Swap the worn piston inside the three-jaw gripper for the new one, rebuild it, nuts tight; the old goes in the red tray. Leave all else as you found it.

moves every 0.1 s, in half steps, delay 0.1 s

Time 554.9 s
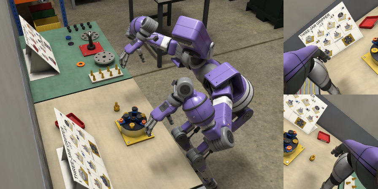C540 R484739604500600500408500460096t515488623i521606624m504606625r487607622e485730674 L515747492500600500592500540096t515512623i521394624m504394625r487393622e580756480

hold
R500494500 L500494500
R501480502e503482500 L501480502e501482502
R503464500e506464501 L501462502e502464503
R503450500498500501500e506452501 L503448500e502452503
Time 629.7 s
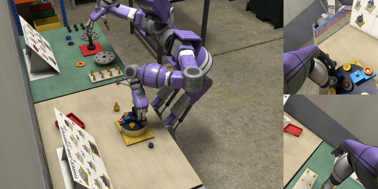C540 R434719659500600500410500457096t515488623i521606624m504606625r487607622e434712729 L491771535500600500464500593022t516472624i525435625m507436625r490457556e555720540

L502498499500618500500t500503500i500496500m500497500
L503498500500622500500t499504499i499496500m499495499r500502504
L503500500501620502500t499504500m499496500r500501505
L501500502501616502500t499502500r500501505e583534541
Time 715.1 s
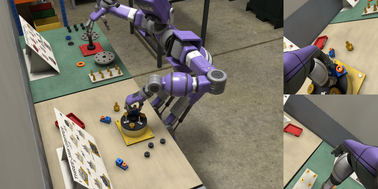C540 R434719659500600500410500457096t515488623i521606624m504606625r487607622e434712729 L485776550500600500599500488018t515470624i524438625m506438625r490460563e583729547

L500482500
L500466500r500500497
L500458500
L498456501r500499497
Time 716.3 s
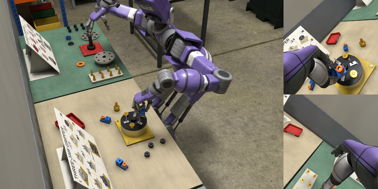C540 R434719659500600500410500457096t515488623i521606624m504606625r487607622e434712729 L498760531499600500600501503018t516470624i524438625m507438625r490458556e589732550

L574512391499472498500e518512514
L572528390499470498500e518510514
L565550395499470498500e513508510
L558574406499472498500e508510507
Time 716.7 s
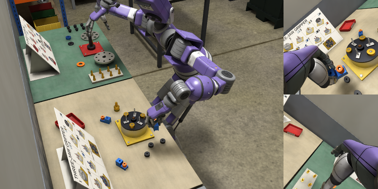C540 R434719659500600500410500457096t515488623i521606624m504606625r487607622e434712729 L513764509499600501597500524018t516470624i524438625m507438625r490458556e594734554

L541596429497474500500
L527610451497478500500
L515606473499484498500
L505588491498490501500
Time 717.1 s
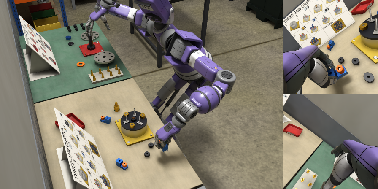C540 R434719659500600500410500457096t515488623i521606624m504606625r487607622e434712729 L521783495500600501592500540018t516470624i524438625m507438625r490458556e595736555

L498556501498494501500
L500534503
L498514501
hold
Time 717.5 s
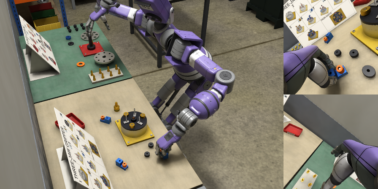C540 R434719659500600500410500457096t515488623i521606624m504606625r487607622e434712729 L521794495500600500590500543018t516470624i524438625m507438625r490458556e595736555

hold
Lt502482494i499510497m499509497r500499500
Lt501494498i500503499m500503499
Lt500501500i500499500m500499500r500501500
Lt500501500i499499500r500501500
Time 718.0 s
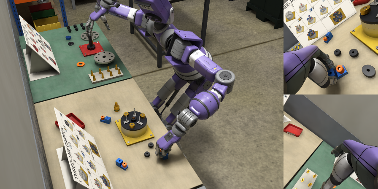C540 R434719659500600500410500457096t515488623i521606624m504606625r487607622e434712729 L521794495500600500590500543018t516471624i524438625m507437625r490457556e595736555

Lt500501500i499498500m500498500
Lt500502500i500498500m500498500
Lt500505500i500494500m500494500r500500502
Lt500506500i500493500m500493500r500501505
Lt500504500m499495500r500502506
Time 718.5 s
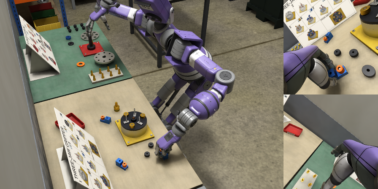C540 R434719659500600500410500457096t515488623i521606624m504606625r487607622e434712729 L521794495500600500590500543026t515474624i524434625m507434625r490458556e595736555

Lt500501500r500501506
Lr500500505
hold
L500496500r500500502
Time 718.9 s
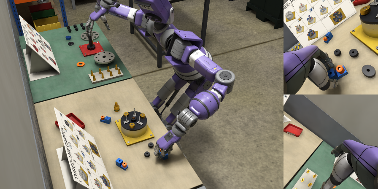C540 R434719659500600500410500457096t515488623i521606624m504606625r487607622e434712729 L521794495500600500590500543035t515478624i524429625m506429625r490460564e595736555

L498486501
L498472501500504500500e501504502
L498454501497518500500e495508497
L497438502496538498500
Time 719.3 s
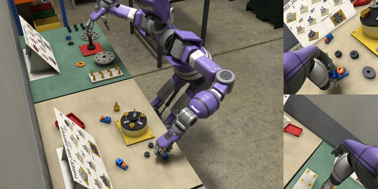C540 R434719659500600500410500457096t515488623i521606624m504606625r487607622e434712729 L521792495500600500591500542034t515478624i524429625m506429625r490460566e595736555

L491418507493566498500
L484408515492590499500
L473406527490604500500
L463420537491606502500
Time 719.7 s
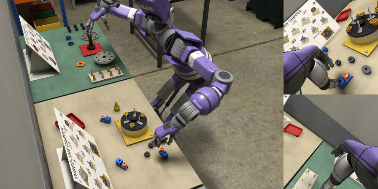C540 R434719659500600500410500457096t515488623i521606624m504606625r487607622e434712729 L519776497500600495600500500034t515478624i524429625m506429625r490460566e590734552

L451436544490610503500
L444456549491610505500
L438472554493610508500
L433484557496608508500
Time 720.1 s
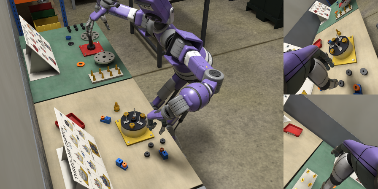C540 R434719659500600500410500457096t515488623i521606624m504606625r487607622e434712729 L510762505491599490572500431034t515478624i524429625m506429625r490460566e576725544

L425492564496608508500
L422496566497608510500e395468489
L424500565500598510500e397470495
L424504562502588509500e396476500
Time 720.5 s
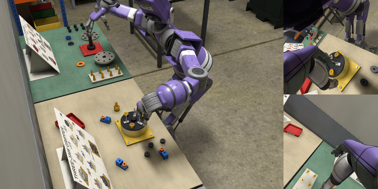C540 R434719659500600500410500457096t515488623i521606624m504606625r487607622e434712729 L495760518480598499505500400034t515478624i524429625m506429625r490460566e556719540

L446516545501558504500
L467522526502532503500
L489516509501512502500
L497506502
